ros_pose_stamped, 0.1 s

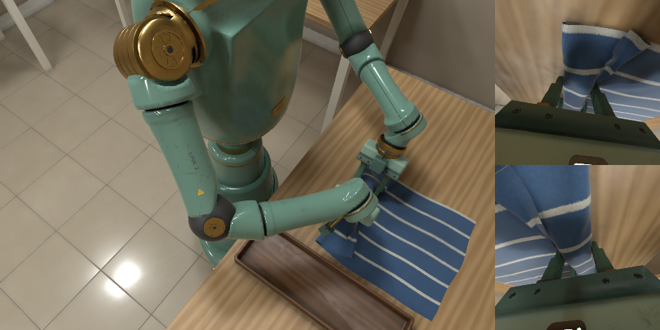R 416 -38 19, 0 42 -91, -100 0 0, 49. L 413 41 19, 0 -42 -91, 100 -1 0, 51. Base. Camera 452 -533 878, -33 43 -84, 80 60 0
right_pose: {position: {x: 0.4162, y: -0.0376, z: 0.0188}, orientation: {x: -0.689, y: 0.692, z: 0.153, w: 0.152}}
right_gripper: {position: 0.0486}
left_pose: {position: {x: 0.4129, y: 0.0412, z: 0.0193}, orientation: {x: 0.692, y: 0.688, z: -0.154, w: 0.152}}
left_gripper: {position: 0.0505}
base: {forward: 0.0000, left: 0.0000, turn_left: 0.000}

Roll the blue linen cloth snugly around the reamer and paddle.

right_pose: {position: {x: 0.4160, y: -0.0368, z: 0.0183}, orientation: {x: -0.689, y: 0.692, z: 0.154, w: 0.152}}
right_gripper: {position: 0.0462}
left_pose: {position: {x: 0.4134, y: 0.0414, z: 0.0183}, orientation: {x: 0.692, y: 0.689, z: -0.154, w: 0.152}}
left_gripper: {position: 0.0481}
base: {forward: 0.0000, left: -0.0001, turn_left: 0.000}
